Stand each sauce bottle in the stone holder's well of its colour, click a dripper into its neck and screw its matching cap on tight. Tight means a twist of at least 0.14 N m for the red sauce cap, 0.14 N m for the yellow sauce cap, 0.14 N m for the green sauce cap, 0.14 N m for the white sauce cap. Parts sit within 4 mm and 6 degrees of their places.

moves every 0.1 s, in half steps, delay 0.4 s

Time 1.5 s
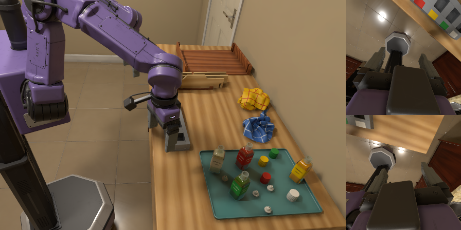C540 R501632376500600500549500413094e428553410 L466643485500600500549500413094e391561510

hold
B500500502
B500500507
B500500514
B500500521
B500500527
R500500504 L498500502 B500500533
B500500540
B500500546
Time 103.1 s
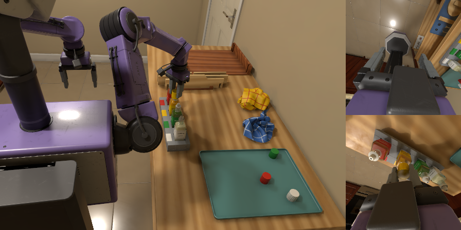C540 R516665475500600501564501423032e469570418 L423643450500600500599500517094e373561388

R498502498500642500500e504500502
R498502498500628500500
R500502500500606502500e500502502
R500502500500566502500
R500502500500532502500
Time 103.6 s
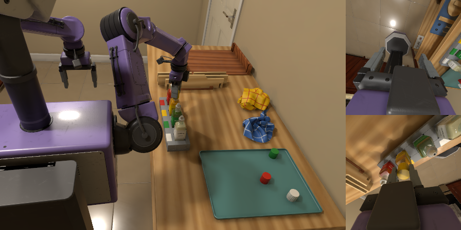C540 R516665475501600500449500414032e469570418 L423643450500600500599500517094e373561387

hold
hold
hold
R498502500498498500515
R498502500498498500511
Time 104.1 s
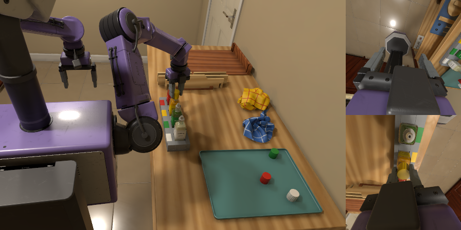C540 R516665475501600500409501458032e469570418 L422643450500600500599500517094e373561387

hold
R500498502500500502500
R500498500502482502500
R500498500502450500500
R500500500500412500500
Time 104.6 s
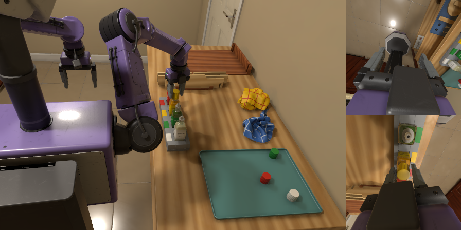C540 R516665475501600499409500458043e469571418 L423643450500600500599500517094e373561387

R500500500500384500500
R500500500500366500500
R500500500500358500500
R500500498500356500500
R500500500500356500500
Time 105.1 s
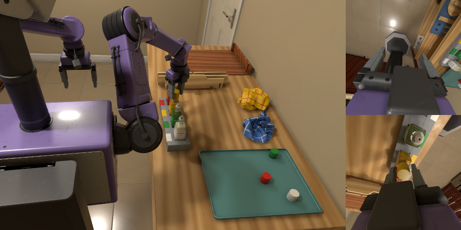C540 R516665475500600500436500423043e473568417 L422643450500600500599500517094e373561387

R500500500500356500500
R500498500500356500500
R500498500500356500500
R500500500500356500500
R500500500500356500500
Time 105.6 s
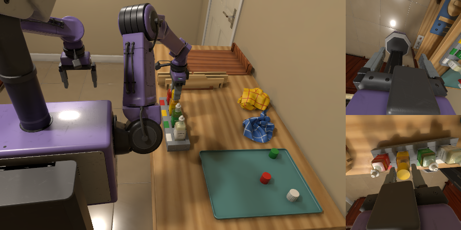C540 R516665475500600500541500409043e485563413 L423643450500600500599500517094e373561387

R500500500500358500500
R500500500500358500500
R500500500500358500500
R500500500500356500500
R500500500500356500500
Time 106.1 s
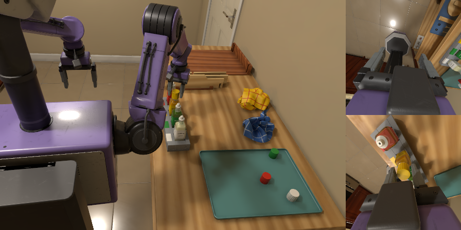C540 R516665475500600500599500486043e497562409 L423643450500600500599500517094e373561387

R498498500500356500500
R500500500500356500500
R500500500500358500500
R500500500500358500500
R500500500502366500500
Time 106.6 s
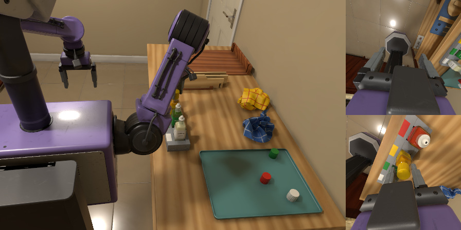C540 R516665475500600500547500588043e518565404 L423643450500600500599500517094e373561387

R500498500502382500500
R500500500500414500483
R498500498500452500500
hold
hold
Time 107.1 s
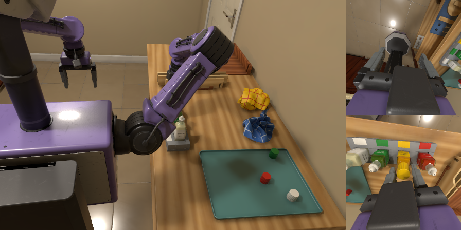C540 R516665475500600500446500584043e533574401 L423643450500600500599500517094e373561387

R500502500500520500500
R500502500500552500490
R500502500500588500500
R498502500500616500500
R498504500500634500500
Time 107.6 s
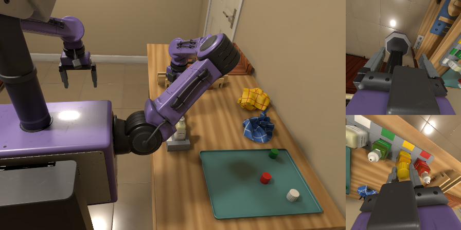C540 R516665475500600500431500573032e535576401 L423643450500600500599500517094e373561387

R498504500500642500500e429462516
R500504500500644500500
R500504500498644500500
R500504500500644502500
R500504500500644500500
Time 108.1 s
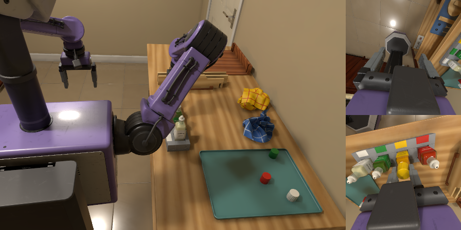C540 R516665475500600500499500600032e526569403 L423643450500600500599500517094e373561387

R500504500500644500500
R500504502498644500500
R500504502498644500500
R500504500500644500500
R500504500500644500500
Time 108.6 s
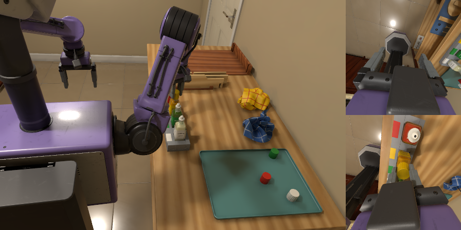C540 R516665475500600501590500544032e509563406 L422643450500600500599500517094e373561387

R500504500500644500500
R500504500500644500500
R500504500500644500500
R500504500500644500500
R500504500500644500500
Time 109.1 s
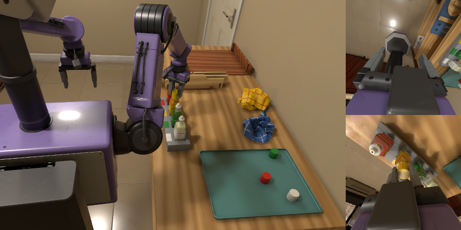C540 R516666475500600500579500439032e492562411 L422643450500600500599500517094e373561387

R500504500500642500500
R500504500500642500500
R500504500500634500500
R500504500500620500500
R500502500500590500500
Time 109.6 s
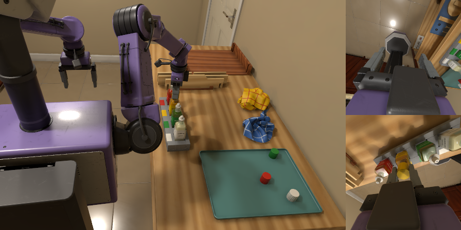C540 R516666475500600500479500402032e478566415 L422643450500600500599500517094e373561387

R500502498500552500500
hold
hold
hold
R500502498500502500520
